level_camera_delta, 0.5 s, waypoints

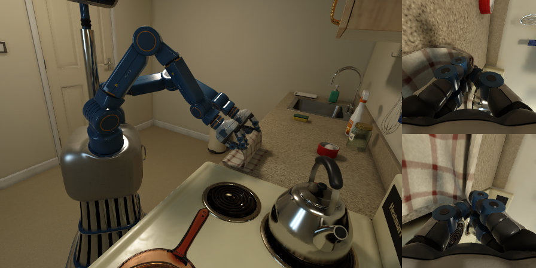R 192 378 788, 78 55 -29, 52 -83 -19, 0, tips 0 -7 116, 16 8 120, -17 8 119. L 289 380 964, 80 45 -40, 41 -89 -20, 0, tips 0 6 116, 17 -8 120, -18 -8 119. Camera 471, 3 40 92, 100 -8 0

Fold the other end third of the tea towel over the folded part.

R516559491499500497500t500508495i499494497m501495497 L516557491498500495500t500491494i498506497m502505498
